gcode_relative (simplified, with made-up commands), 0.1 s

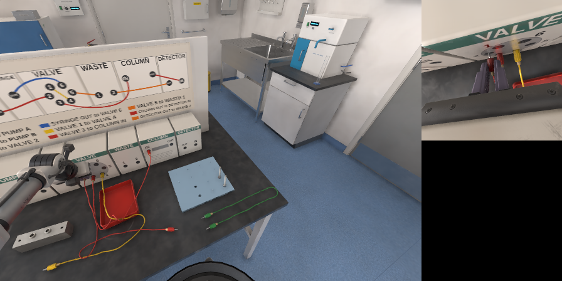R 686 526 87, 45 21 -87, 42 -91 0, 11. Base. Head 0 41. Camera 254 0 663, 75 0 -66, 0 -100 0

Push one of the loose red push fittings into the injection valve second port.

G91 G1 X3.7 Y0.8 Z0.0 A0.0 B0.0 C0.0 S0.1
